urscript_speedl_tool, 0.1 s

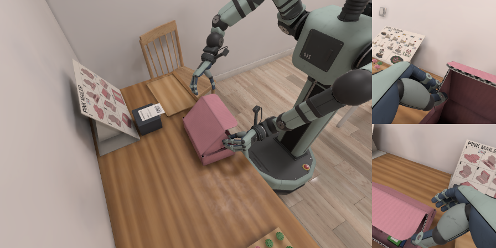R 48 525 631, 22 83 -52, -94 4 -34, 66, tips 12 0 104, 17 78 105, 4 78 105, -11 79 102. L 116 606 420, -95 27 15, 22 27 94, 3, tips 15 -30 104, 19 -47 107, 3 -43 106, -11 -37 101. Base. Camera 1528, -5 76 65, 100 6 0

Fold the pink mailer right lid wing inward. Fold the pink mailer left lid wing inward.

speedl(in_tool([0.188, 0.027, 0.112, 0.39, -0.52, 0.03]), a=5) # right
rq_move(47) # right
set_thumb([0.000, 0.000, 0.000]) # right
set_index([0.000, 0.000, 0.000]) # right
set_middle([0.000, 0.000, 0.000]) # right
set_ring([0.000, 0.000, 0.000]) # right
speedl(in_tool([-0.003, -0.005, -0.003, 0.00, 0.00, 0.00]), a=5) # left
rq_move(255) # left
set_thumb([0.000, 0.000, 0.000]) # left
set_index([0.000, 0.000, 0.000]) # left
set_middle([0.000, 0.000, 0.000]) # left
set_ring([0.000, 0.000, 0.000]) # left
set_base([0.000, 0.000, 0.00])
